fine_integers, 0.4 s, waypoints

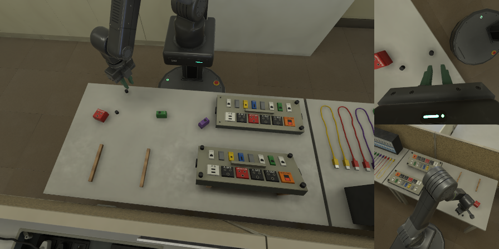R 376 -245 790, 0 1 -100, -86 50 0, 21. Base. Camera 843 76 1430, -41 -6 -91, -10 100 -2
37563,-24546,79045,-15585,27173,141,2060,0,0,0

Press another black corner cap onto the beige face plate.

37681,-27738,78055,-14857,27654,57,2060,2,-10,0
